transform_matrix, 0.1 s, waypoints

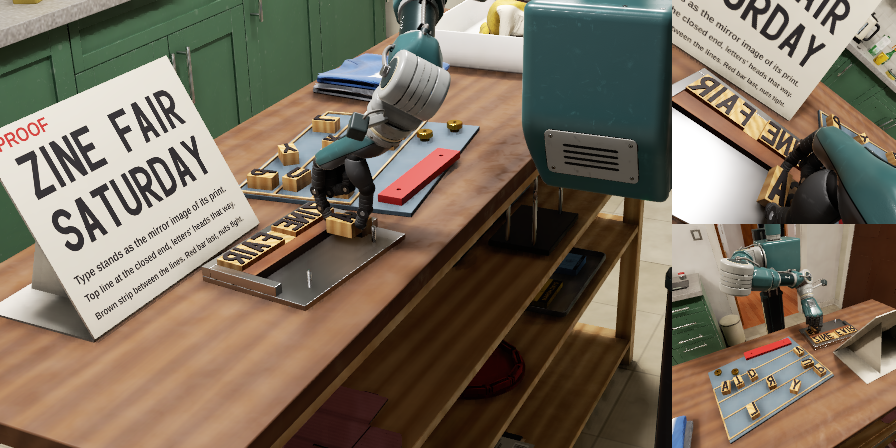R 392 27 43, 0 1 -100, 100 -10 0, 23, tips 14 21 124, 15 73 125, 6 45 63, -10 43 56, -22 42 51. Base. Camera -291 1236 664, 45 -79 -41, -88 -48 -5
matrix: 0.100 0.995 0.004 0.392 0.995 -0.100 0.008 0.027 0.009 0.003 -1.000 0.043; gripper: 0.023; thumb: 0.014 0.021 0.124; index: 0.015 0.073 0.125; middle: 0.006 0.045 0.063; ring: -0.010 0.043 0.056; little: -0.022 0.042 0.051
base: 0.000 0.000 0.000

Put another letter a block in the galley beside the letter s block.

matrix: 0.101 0.995 -0.001 0.392 0.995 -0.101 0.002 0.025 0.002 -0.001 -1.000 0.037; gripper: 0.008; thumb: 0.016 0.032 0.122; index: 0.016 0.061 0.123; middle: 0.007 0.045 0.063; ring: -0.011 0.044 0.055; little: -0.021 0.041 0.052
